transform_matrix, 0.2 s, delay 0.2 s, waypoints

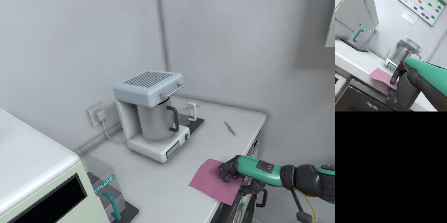R 499 203 1, 59 -1 -81, 81 -1 59, 2, tips 24 40 133, 27 70 135, 9 54 93. Camera 341 646 523, 57 -67 -47, -80 -59 -12
matrix: 0.020 0.808 0.589 0.499 1.000 -0.014 -0.014 0.203 -0.003 0.589 -0.808 0.001; gripper: 0.002; thumb: 0.024 0.040 0.133; index: 0.027 0.070 0.135; middle: 0.009 0.054 0.093

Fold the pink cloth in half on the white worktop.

matrix: 0.020 0.807 0.590 0.503 1.000 -0.014 -0.014 0.203 -0.003 0.590 -0.807 0.012; gripper: 0.000; thumb: 0.024 0.047 0.134; index: 0.028 0.062 0.135
